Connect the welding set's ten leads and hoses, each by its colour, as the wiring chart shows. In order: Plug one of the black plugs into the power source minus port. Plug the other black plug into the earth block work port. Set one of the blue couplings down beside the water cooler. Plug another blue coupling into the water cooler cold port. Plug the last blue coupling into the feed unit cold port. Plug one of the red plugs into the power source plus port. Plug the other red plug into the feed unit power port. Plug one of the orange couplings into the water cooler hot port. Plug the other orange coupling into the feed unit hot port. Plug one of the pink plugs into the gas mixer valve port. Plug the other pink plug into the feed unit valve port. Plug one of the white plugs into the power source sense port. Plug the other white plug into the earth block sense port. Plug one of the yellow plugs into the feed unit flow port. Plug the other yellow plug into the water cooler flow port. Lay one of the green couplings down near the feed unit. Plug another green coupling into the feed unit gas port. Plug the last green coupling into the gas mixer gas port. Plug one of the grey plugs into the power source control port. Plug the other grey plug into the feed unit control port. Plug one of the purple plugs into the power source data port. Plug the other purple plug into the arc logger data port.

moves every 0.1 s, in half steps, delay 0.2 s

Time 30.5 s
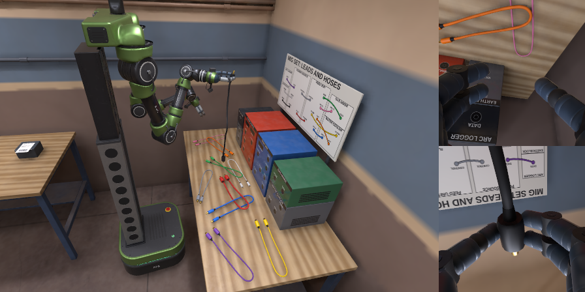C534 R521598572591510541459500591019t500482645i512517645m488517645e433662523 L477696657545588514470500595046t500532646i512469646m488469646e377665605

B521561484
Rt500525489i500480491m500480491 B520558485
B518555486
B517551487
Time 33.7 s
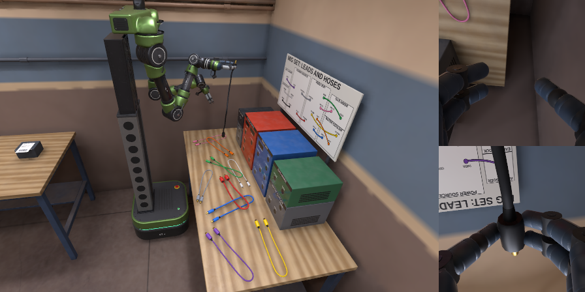C534 R527598621595510531469500595019t500482645i512517645m488518645e434662582 L492696710546588509481500598046t500532646i512469646m488469646e388665670

hold
hold
hold
hold
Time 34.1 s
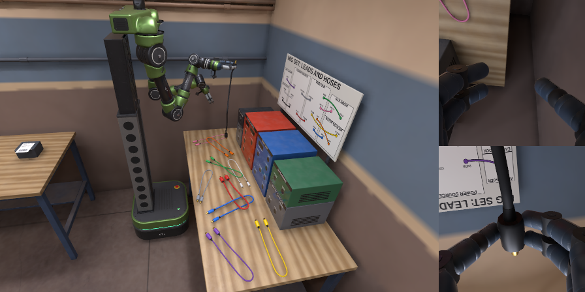C534 R527598621595510531469500595019t500482645i512517645m488518645e434662582 L492696710546588509481500598046t500532646i512469646m488469646e388665670

hold
hold
hold
hold
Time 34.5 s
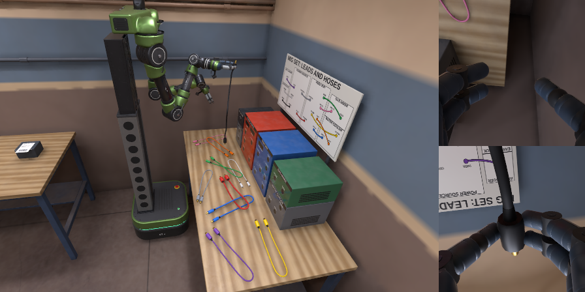C534 R527598621595510531469500595019t500482645i512517645m488518645e434662582 L492696710546588509481500598046t500532646i512469646m488469646e388665670

hold
hold
hold
hold
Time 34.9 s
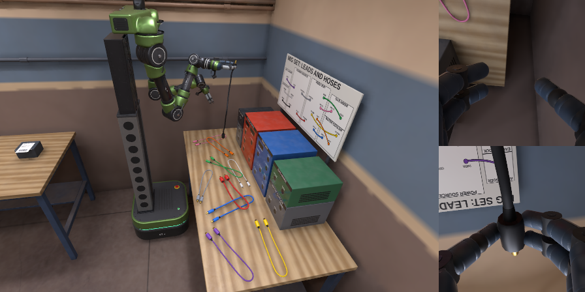C534 R527598621595510531469500595019t500482645i512517645m488518645e434662582 L492696710546588509481500598046t500532646i512469646m488469646e388665670

Rt500525488i500480492m500480492
hold
hold
hold
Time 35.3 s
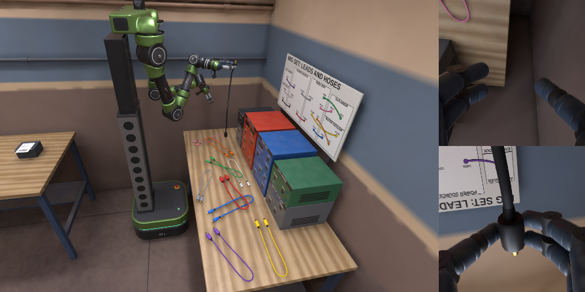C534 R527598621595510531469500595019t500482645i512517645m488518645e434662582 L492696710546588509481500598046t500532646i512469646m488469646e388665670

hold
hold
hold
hold
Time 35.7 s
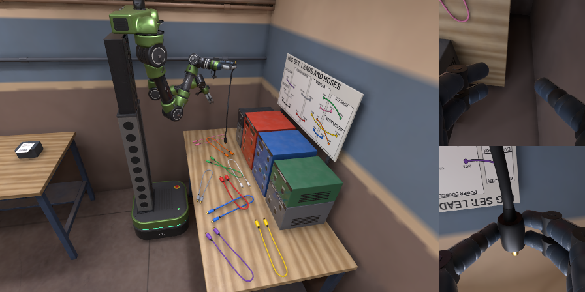C534 R527598621595510531469500595019t500482645i512517645m488518645e434662582 L492696710546588509481500598046t500532646i512469646m488469646e388665670

hold
hold
hold
hold
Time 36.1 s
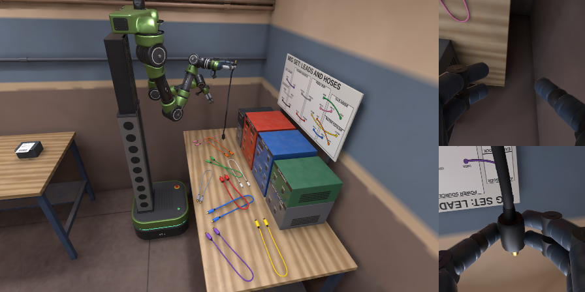C534 R527598621595510531469500595019t500482645i512517645m488518645e434662582 L492696710546588509481500598046t500532646i512469646m488469646e388665670

hold
hold
L496498498500502500500t500501500i500499500m500499500
R498498500 L496496496500506500500t500504500i500496500m500496500
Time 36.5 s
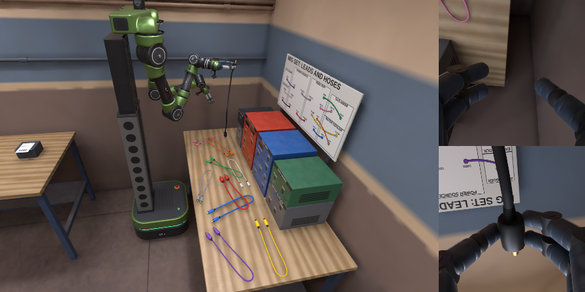C534 R527598621595510531469500595019t500482645i512517645m488518645e434662582 L492696710546588509481500598046t500532646i512469646m488469646e388665670

R500500504 L494492494500512502500
R500500506 L490488493500518502500t500504500i500496500m500496500
R503500510 L487484491500524502500t500506500i500494500m500494500
R503500512500500502500 L485482487500528502500t500504500i500496500m500496500
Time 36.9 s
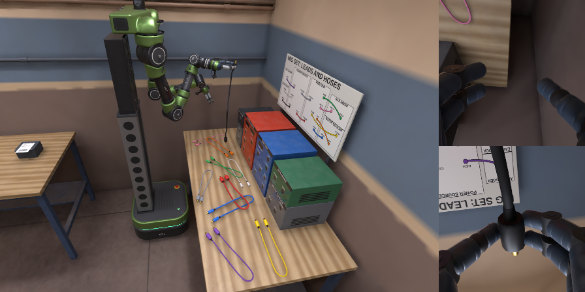C534 R527599622595510531469500595019t500482645i512517645m488518645e434662582 L492695709546589506486500599052t500535646i512466646m488466646e387665669

R503500512 L483482487500530502500t500507500i500492500m500492500
R503500514 L483482485500530502500t500503500i500496500m500496500
R503500514 L483482485500530504500t500508500i500492500m500492500
R505500514 L485482487500532504500t500504500i500497500m500497500
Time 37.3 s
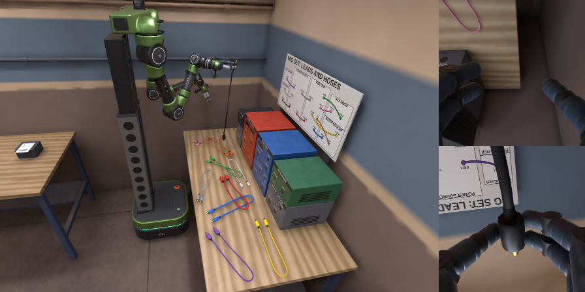C534 R528599624594511531469500595019t500482645i512517645m488518645e435661584 L490692707545589499502500600065t500541646i512459646m488459646e383665668

R505500512498498502500 L483482487500532504500t500509500i500491500m500491500
R505500512 L485482487500532502500t500503500i500496500m500496500
R505500512 L483482485500532502500t500509500i500490500m500490500
R505500514 L485480485502532502500t500504500i500496500m500496500
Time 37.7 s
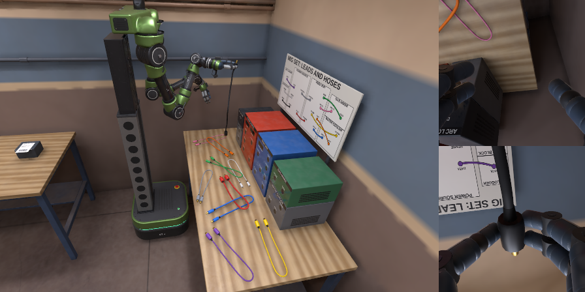C534 R529599626594512531468500595019t500482645i512517645m488518645e436661585 L487690705542590491519500598079t500549646i512453647m488453647e382664667

R503500514 L483480485502530502500t500510500i500490500m500490500
R503500512 L483482487502530504500t500504500i500496500m500496500
R503500512 L483482487502530504500t500510500i500490500m500490500
R505500512500500502500 L483482485502532504500t500504500i500496500m500496500
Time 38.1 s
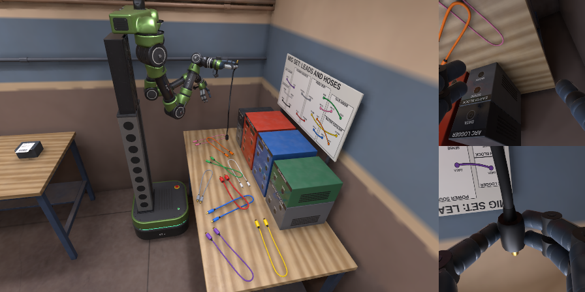C534 R530600629594512532468500595019t500482645i512517645m488518645e437660587 L485687703539591485536500593095t500556646i512444647m488444647e380664666

R505500514 L483482485500532502500t500510500i500490500m500490500
R503500514 L485482485500532502500t500504500i500496500m500496500
R503500514 L483482485502532502500t500509500i500491500m500491500
R503500512 L483482487502530502500t500504500i500496500m500496500
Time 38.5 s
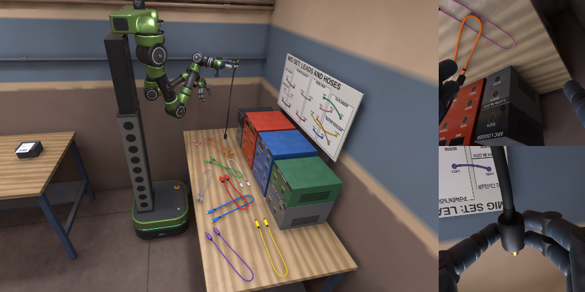C534 R531600631594513532468500595019t500482645i512517645m488518645e438660588 L483684701534592479552500586112t500565646i512436647m488436647e380664665

R503500512498498502500 L485482487502528502500t500508500i500492500m500492500
R503500510 L487484489502526502500t500504500i500496500m500496500
L489488491502520502500t500505500i500495500m500495500
R500500504500500500500 L492492492500514502500
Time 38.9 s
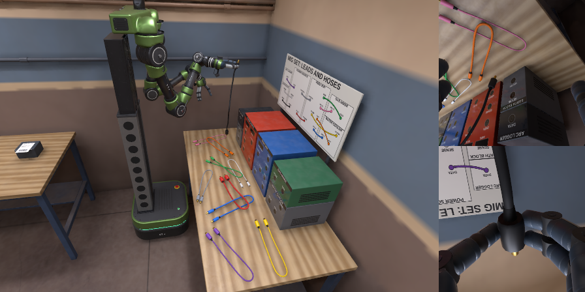C534 R532600633594514532468500595019t500482645i512517645m488518645e439659590 L480682699529592475565500576126t500573646i512428647m488428647e381664664

L494494494500508500500
L496496496500504500500
hold
hold
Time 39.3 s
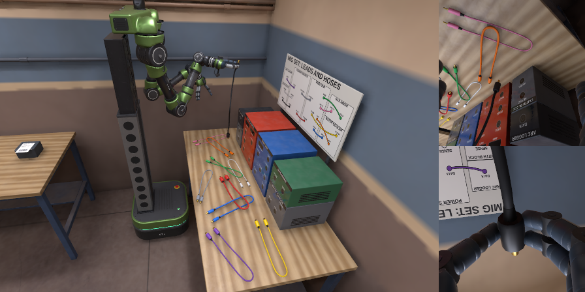C534 R532601634594514532468500595019t500482645i512517645m488518645e439659590 L479681698527593474569500572126t500575646i512426647m488426647e381664664

hold
hold
hold
hold
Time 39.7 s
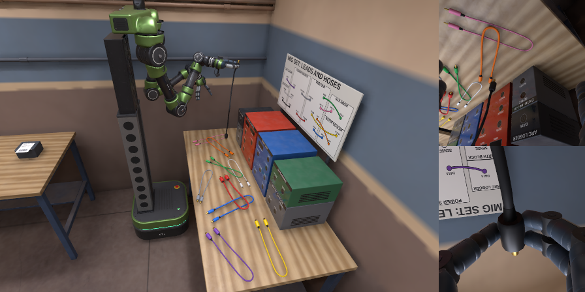C534 R532601634594514532468500595019t500482645i512517645m488518645e439659590 L479681698527593474569500572126t500575646i512426647m488426647e381664664

L498498496
hold
hold
hold
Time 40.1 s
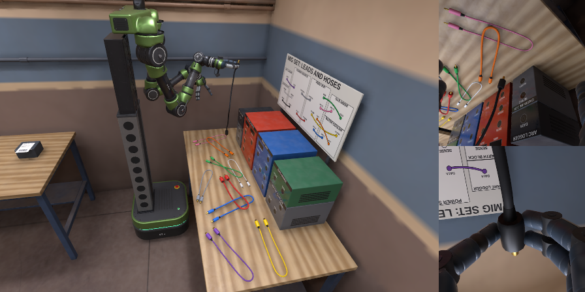C534 R532601634594514532468500595019t500482645i512517645m488518645e439659590 L479681698527593474569500572126t500575646i512426647m488426647e381664664

hold
hold
hold
hold
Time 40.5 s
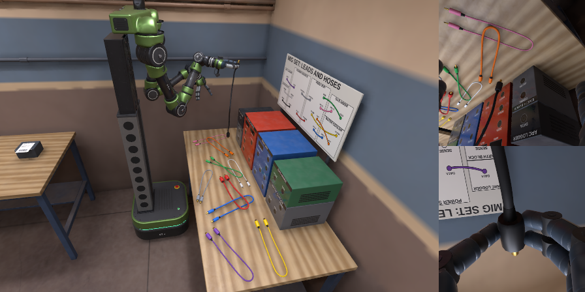C534 R532601634594514532468500595019t500482645i512517645m488518645e439659590 L479681698527593474569500572126t500575646i512426647m488426647e381664664

hold
hold
hold
hold
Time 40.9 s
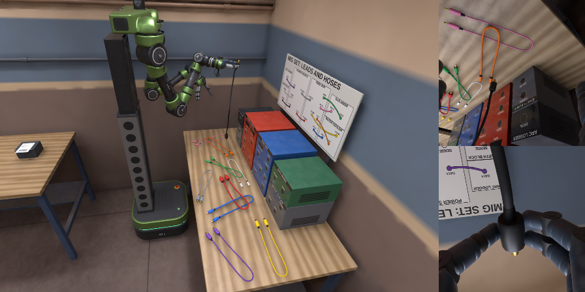C534 R532601634594514532468500595019t500482645i512517645m488518645e439659590 L479681698527593474569500572126t500575646i512426647m488426647e381664664

hold
hold
hold
hold
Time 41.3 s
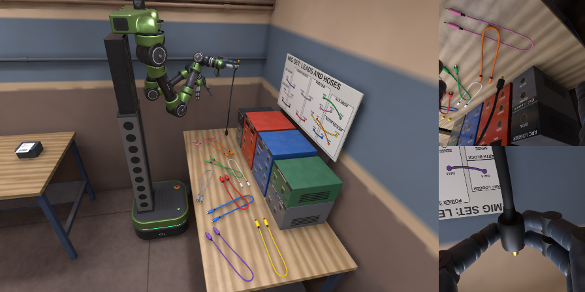C534 R532601634594514532468500595019t500482645i512517645m488518645e439659590 L479681698527593474569500572126t500575646i512426647m488426647e381664664

hold
hold
hold
hold
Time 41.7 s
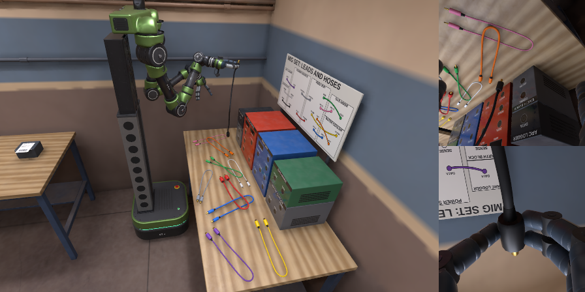C534 R532601634594514532468500595019t500482645i512517645m488518645e439659590 L479681698527593474569500572126t500575646i512426647m488426647e381664664

hold
hold
hold
hold
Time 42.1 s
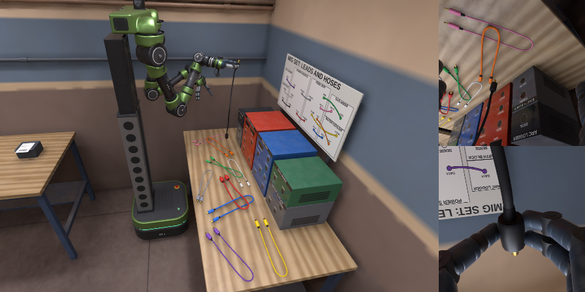C534 R532601634594514532468500595019t500482645i512517645m488518645e439659590 L479681698527593474569500572126t500575646i512426647m488426647e381664664

hold
hold
hold
hold
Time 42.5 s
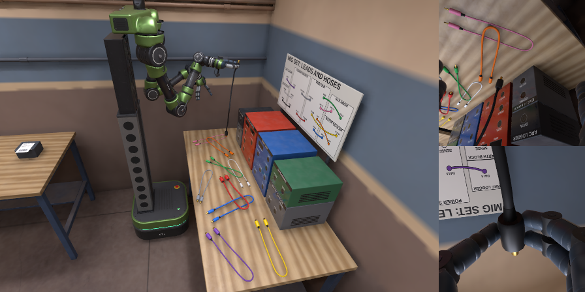C534 R532601634594514532468500595019t500482645i512517645m488518645e439659590 L479681698527593474569500572126t500575646i512426647m488426647e381664664

hold
Rt500526488i500480492m500481493
hold
hold
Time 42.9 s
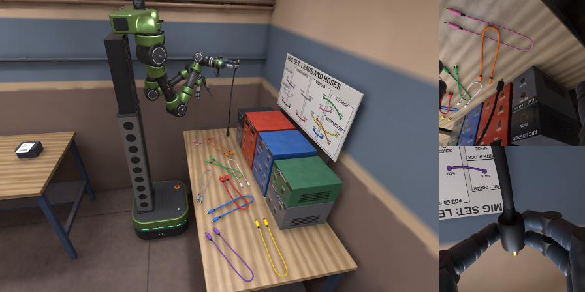C534 R532601634594514532468500595019t500482645i512517646m488518645e439659590 L479681698527593474569500572126t500575646i512426647m488426647e381664664

hold
hold
hold
hold
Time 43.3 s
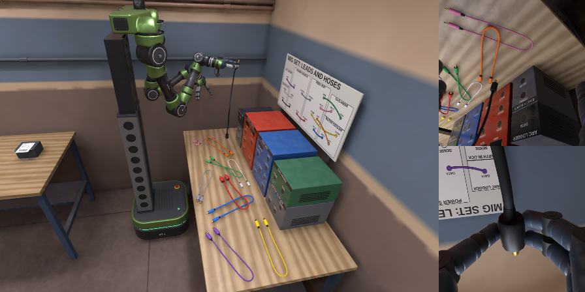C534 R532601634594514532468500595019t500482645i512518646m488518646e439659590 L479681698527593474569500572126t500575646i512426647m488426647e381664664

hold
hold
R502504496
R506512496500502502500
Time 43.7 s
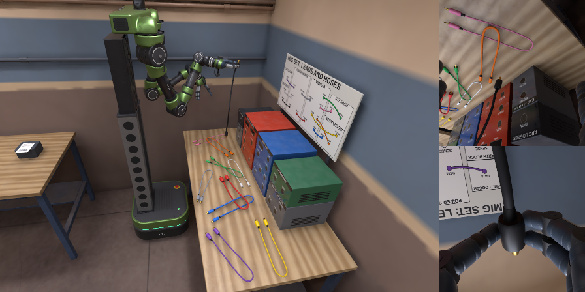C534 R532601634594514532468500595019t500482645i512518646m488518646e439659590 L479681698527593474569500572126t500575646i512426647m488426647e381664664

R514526495
R520540495498504504500
R528554492498504504500
R534564492498506506500
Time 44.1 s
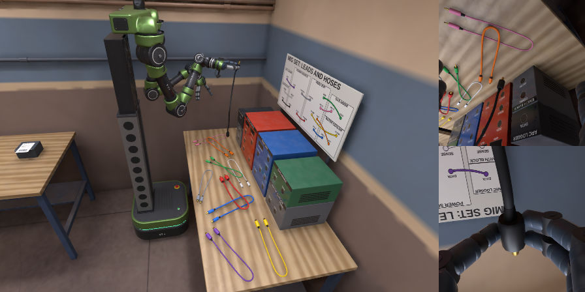C534 R534604634594515531469500595019t500482645i512518646m488518646e438659589 L479681698527593474569500572126t500575646i512426647m488426647e381664664

R533572490498506506500
R531576490498508508500
R523578489497508512500
R513580487497510514500
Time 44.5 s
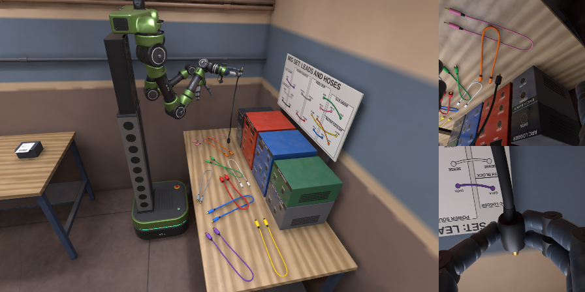C534 R540615633594518528472500596019t500482645i512518646m488518646e437660585 L479681698527593474569500572126t500575646i512426647m488426647e381664664

R501580486495510518500
R489580485495510522500
R479576483495510524500
R469574482496512526500
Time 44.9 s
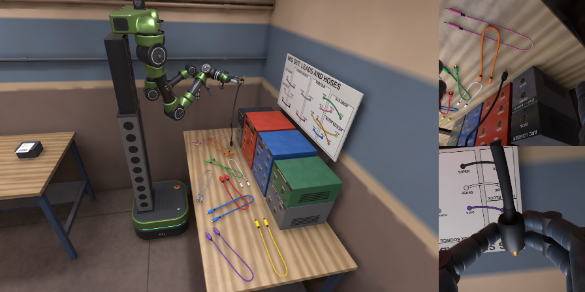C534 R542629631594527522477500597019t500482645i512518646m488518646e436661583 L479681698527593474569500572126t500575646i512426647m488426647e381664664

R463572480496512528500
R459570480496512528500
R459568480496512530500
R459568480496512530500
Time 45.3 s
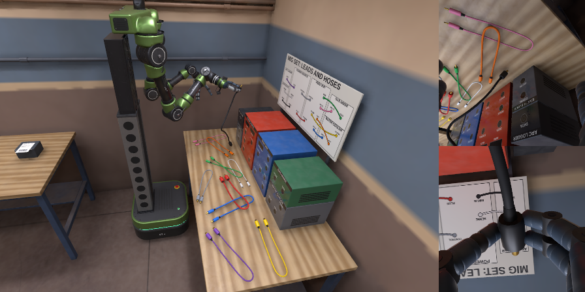C534 R537641628590541516483500599019t500482645i512518646m488518646e433662582 L479681698527593474569500572126t500575646i512426647m488426647e381664664

R461568480496510530500
R461572480496510530500
R465574482496510530500
R471576482498508530500
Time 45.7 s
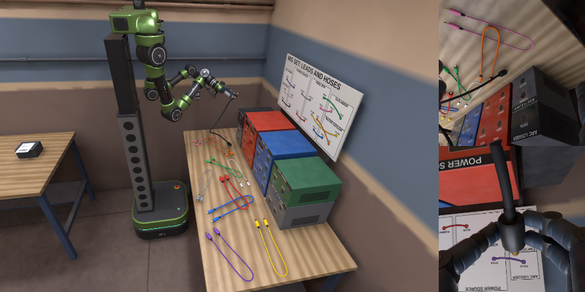C534 R530653625583556509489500599019t500482645i512518646m488518646e432663580 L479681698527593474569500572126t500575646i512426647m488426647e381664664

R477576481498508530500
R483578479498506530500
R491580481498504532500
R497580480498504532500
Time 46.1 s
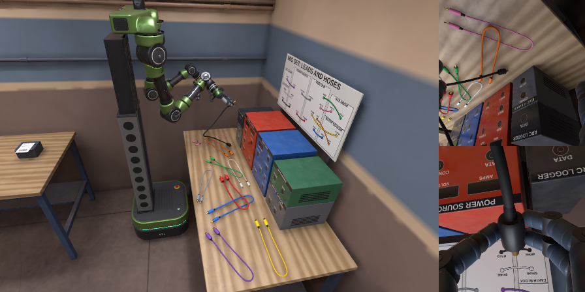C534 R526666622573568505493500600019t500482645i512518646m488518646e431663579 L479681698527593474569500572126t500575646i512426647m488426647e381664664

R503580482500502532500
R505580482500502532500
R507580484500500530500
R509580483498500530500
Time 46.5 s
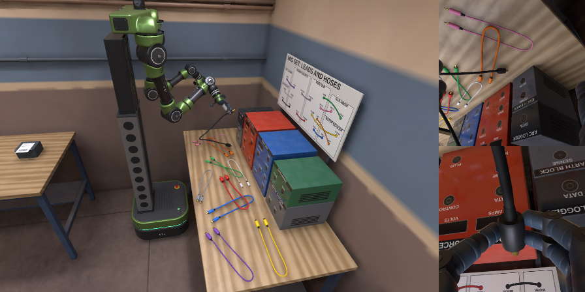C534 R526679619560580503495500600019t500482645i512518646m488518646e433663579 L479681698527593474569500572126t500575646i512426647m488426647e381664664

R507574486498500528500
R507566488500500526500
R503550490499500520500
R504534492501500514500
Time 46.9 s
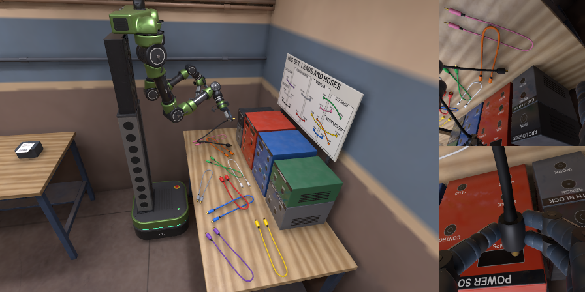C534 R528692617546589502495500600019t500482645i512518646m488518646e436662579 L479681698527593474569500572126t500575646i512426647m488426647e381664664

R500520494
hold
R498502498
hold
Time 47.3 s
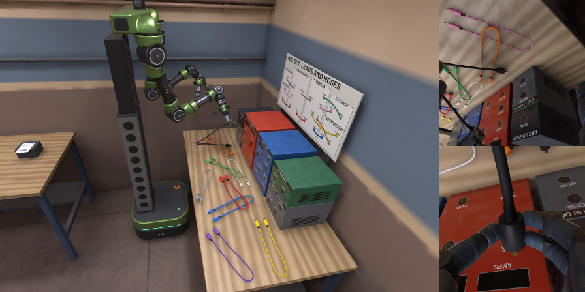C534 R528697616541591502495500600019t500482645i512518646m488518646e438662580 L479681698527593474569500572126t500575646i512426647m488426647e381664664

hold
hold
hold
R500498500
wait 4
R498504498e502506502 L498506500e502506502
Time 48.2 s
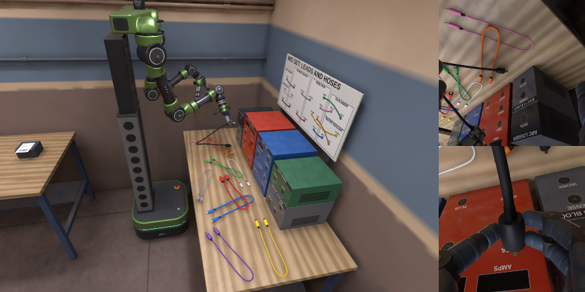C534 R528697616541591502495500600019t500482645i512518646m488518646e438661580 L479681698527593474569500572126t500575646i512426647m488426647e381664664

R498516498e502516502 L498516500e502518502
R498530498e502532502 L498532498e502534502
R498546498e502546502 L498546498e502546502
R498558498e500554500 L500560498e500554500
R498564498e500556500 L498564498e498556498
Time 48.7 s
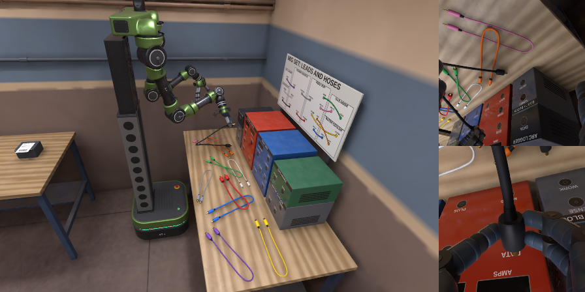C534 R528701616541591502495500600019t500482645i512518646m488518646e438666580 L479685698527593474569500572126t500575646i512426647m488426647e381668664

R498562500e500556500 L498562498e498556500
R498558500e502556502 L498558498e500556500
R496556498e502556502 L498556498e502556500
R498556498e502556502 L498556498e502556500
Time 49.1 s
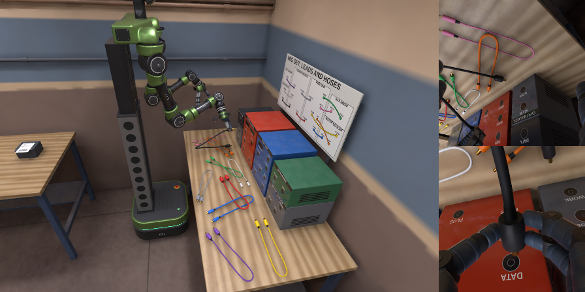C534 R528712616541591502495500600019t500482645i512518646m488518646e438675580 L480696698527593474569500572126t500575646i512426647m488426647e381677664

R498556498e502556500 L498556498e502556500
R498556498e502556502 L498556500e502556500
R498554498e502556502 L498556500e502556500
R498552498e502556502 L498554500e502556502
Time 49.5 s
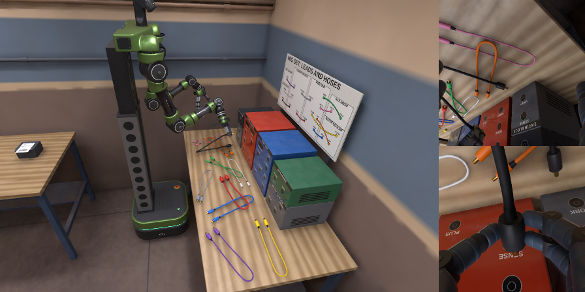C534 R528721616541591502495500600019t500482645i512518646m488518646e438684580 L480705698527593474569500572126t500575646i512426647m488426647e381686664

R498552498e502556502 L498554498e502556502
R498552498e502556502 L498552498e502556502
R498554500e502556502 L498554498e502556500
R498554500e502556502 L498554498e502556502
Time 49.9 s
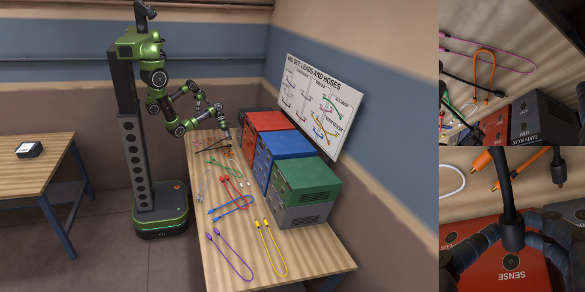C534 R528730616541591502495500600019t500482645i512518646m488518646e438693580 L480714698527593474569500572126t500575646i512426647m488426647e381695664

R498548500e502556502 L498548498e504558502
R498536498e504550502 L498536498e508552504
R498520498
hold
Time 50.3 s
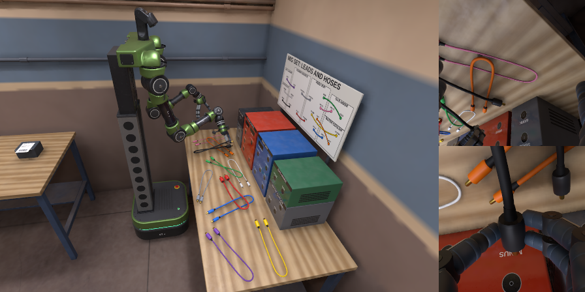C534 R528738616541591502495500600019t500482645i512518646m488518646e438702580 L479722698527593474569500572126t500575646i512426647m488426647e381704664

hold
hold
R502504498500498502500
R508508498500498504500
R518514495498496508500
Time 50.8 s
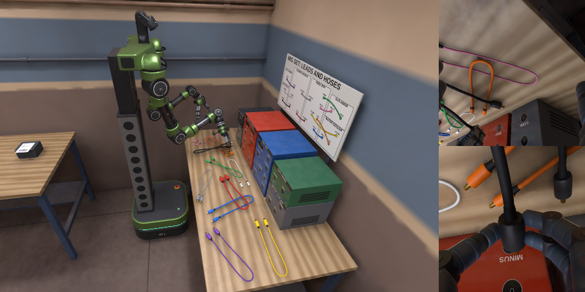C534 R528739616541591502495500600019t500482645i512518646m488518646e438703580 L479723697527593474569500572126t500575646i512426647m488426647e382706664

R526520492499494512500
R535526488499490516500
R541532486499488518500
R545534485497488518500
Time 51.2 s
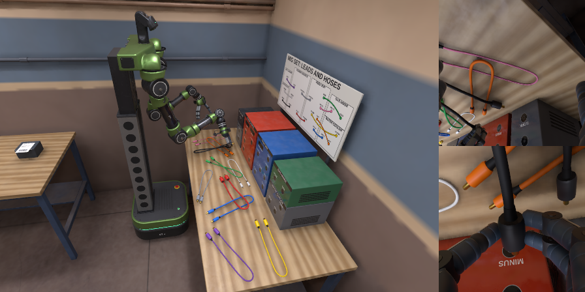C534 R531741616536593503492500600019t500482645i512518646m488518646e442702581 L479723698527593474569500572126t500575646i512426647m488426647e382706664

R545536485497488518500
R541532486497488518500
R537528486497490516500 L498500500
R527522490499492512500
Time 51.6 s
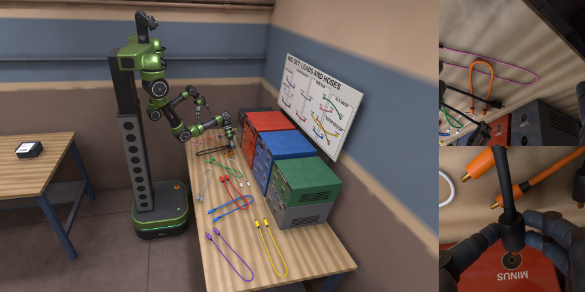C534 R538747614526596503486500599019t500482645i512518646m488518646e449699583 L480723697527593474569500572126t500575646i512426647m488426647e381706664

R520514493498494508500
R510508495
hold
hold
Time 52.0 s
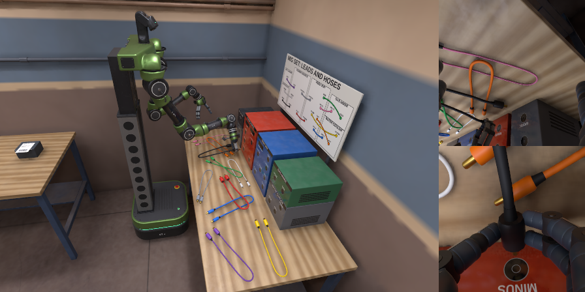C534 R543751612519598503481500598019t500482645i512518646m488518646e454697585 L480723698527593474569500572126t500575646i512426647m488426647e381706664

hold
hold
R504496500
R508494502
R518492503
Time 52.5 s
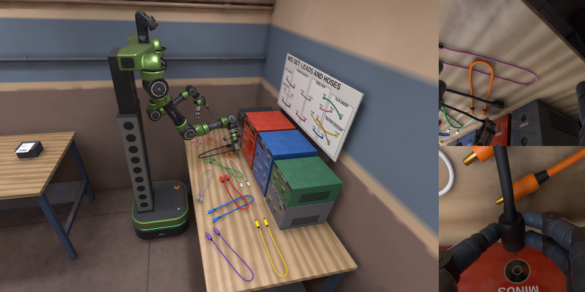C534 R543752612519598503481501598019t500482645i512518646m488518646e455697585 L479723698527593474569500572126t500575646i512426647m488426647e381706664

R524490503
R522490503
R516492501
R510492501
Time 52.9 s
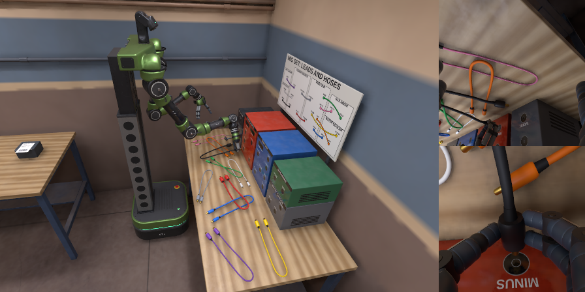C534 R547751613519598503481501598019t500482645i512518646m488518646e458695586 L480723698527593474569500572126t500575646i512426647m488426647e381706664

hold
hold
hold
hold
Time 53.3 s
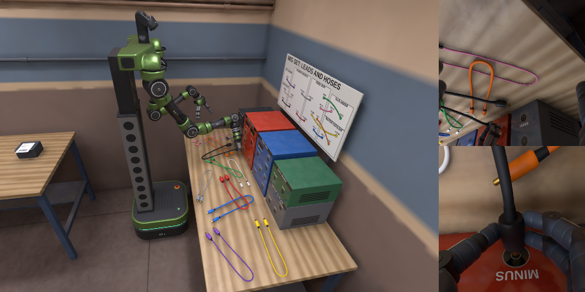C534 R548750613519598503481501598019t500482645i512518646m488518646e459694586 L479723698527593474569500572126t500575646i512426647m488426647e381706664

R500500500
R502502500
hold
R502500500
R502500500
R504500500
R504498500
